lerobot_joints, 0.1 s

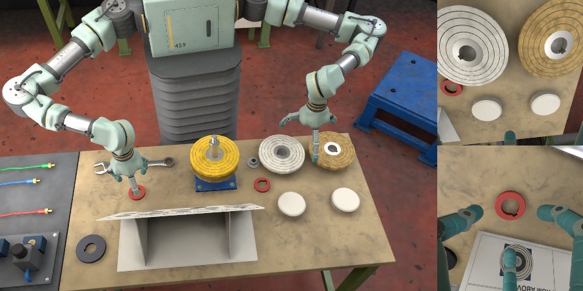R joints 77 54 -93 117 -133 98 145, 421 -263 882, 0 0 -100, 35 94 0, 72, tips 0 -44 147, 38 22 146, -38 22 146. L joints 78 63 -82 121 -136 114 129, 407 326 946, 0 6 -100, -33 94 6, 142, tips 0 98 136, 85 -49 136, -85 -49 137. Torso joints 398. Base. Camera 1101 -131 1936, -58 13 -80, 21 98 0
{"right_j1.pos": 77.0, "right_j2.pos": 54.5, "right_j3.pos": -92.9, "right_j4.pos": 117.2, "right_j5.pos": -132.6, "right_j6.pos": 97.7, "right_j7.pos": 144.6, "right_grip.pos": 51, "right_thumb_x.pos": 0.0, "right_thumb_y.pos": -44.3, "right_thumb_z.pos": 146.7, "right_index_x.pos": 38.1, "right_index_y.pos": 22.1, "right_index_z.pos": 146.4, "right_middle_x.pos": -38.2, "right_middle_y.pos": 21.7, "right_middle_z.pos": 146.0, "left_j1.pos": 77.7, "left_j2.pos": 63.0, "left_j3.pos": -82.1, "left_j4.pos": 121.0, "left_j5.pos": -136.1, "left_j6.pos": 114.1, "left_j7.pos": 128.9, "left_grip.pos": 100, "left_thumb_x.pos": 0.0, "left_thumb_y.pos": 97.8, "left_thumb_z.pos": 136.3, "left_index_x.pos": 84.8, "left_index_y.pos": -49.0, "left_index_z.pos": 136.3, "left_middle_x.pos": -84.6, "left_middle_y.pos": -49.0, "left_middle_z.pos": 136.6, "t1.pos": 398.3, "forward.pos": 0.0, "left.pos": 0.0, "turn_left.pos": 0.0}

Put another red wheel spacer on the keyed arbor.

{"right_j1.pos": 77.0, "right_j2.pos": 54.4, "right_j3.pos": -92.9, "right_j4.pos": 117.1, "right_j5.pos": -132.6, "right_j6.pos": 97.7, "right_j7.pos": 144.6, "right_grip.pos": 51, "right_thumb_x.pos": 0.0, "right_thumb_y.pos": -44.8, "right_thumb_z.pos": 146.9, "right_index_x.pos": 37.9, "right_index_y.pos": 22.2, "right_index_z.pos": 146.6, "right_middle_x.pos": -38.5, "right_middle_y.pos": 21.9, "right_middle_z.pos": 146.1, "left_j1.pos": 72.4, "left_j2.pos": 71.9, "left_j3.pos": -80.1, "left_j4.pos": 113.2, "left_j5.pos": -131.9, "left_j6.pos": 104.6, "left_j7.pos": 121.9, "left_grip.pos": 100, "left_thumb_x.pos": 0.0, "left_thumb_y.pos": 98.0, "left_thumb_z.pos": 136.2, "left_index_x.pos": 85.1, "left_index_y.pos": -49.2, "left_index_z.pos": 136.2, "left_middle_x.pos": -84.7, "left_middle_y.pos": -49.0, "left_middle_z.pos": 136.5, "t1.pos": 398.3, "forward.pos": 0.0, "left.pos": 0.0, "turn_left.pos": 0.0}
